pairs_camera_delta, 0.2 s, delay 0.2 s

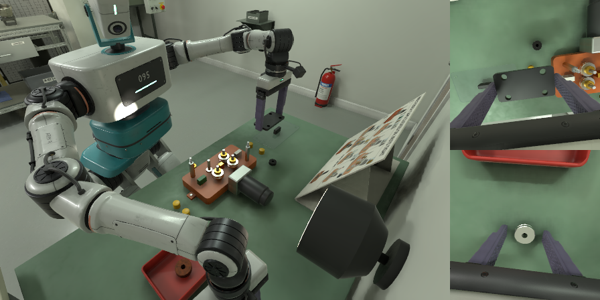R 30 352 452, 12 84 52, 75 -42 51, 70. L 158 -108 802, 1 77 63, -69 47 -56, 111. Base. Camera 575, -1 -77 -64

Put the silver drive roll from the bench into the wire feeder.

R: position x=-1 y=+0 z=-1 grip=-41 | L: position x=+0 y=+0 z=+0 grip=-10 | base forward=+0 left=+0 turn_left=+0.0
